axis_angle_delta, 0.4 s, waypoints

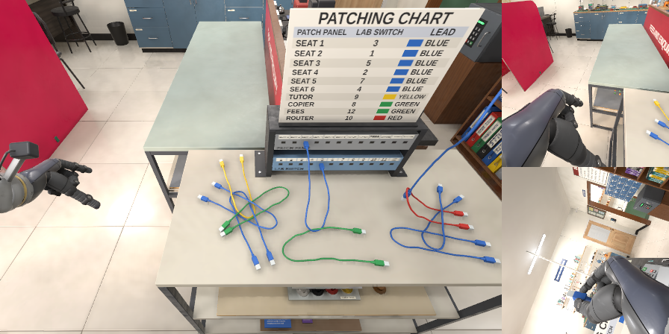R 536 -473 1438, 67 63 39, 69 -72 -1, 2, tips 17 34 124, 16 57 126, 7 45 63, -10 43 56, -22 41 51. L 457 367 1061, 28 -45 -85, -85 -53 0, 72, tips 15 12 123, 15 -106 124, 6 -44 74, -10 -40 66, -21 -39 60. Base. Head 0 47. Camera 112 -1 1495, 68 0 -73, 0 -100 0

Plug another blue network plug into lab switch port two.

right position: 0.2 -0.2 4.0; rotation: 0.46 -0.38 -0.80 5.6; gripper: 0.0; thumb: 0.1 1.3 -0.4; index: 0.2 -1.3 -0.5; ring: 0.0 0.0 0.0; little: 0.1 -0.1 0.1
left position: 0.0 0.0 0.0; thumb: 0.0 0.0 0.0; index: 0.0 0.0 0.0; middle: 0.0 0.0 0.0; ring: 0.0 0.0 0.0; little: 0.0 0.0 0.0
head: -0.2 -0.1
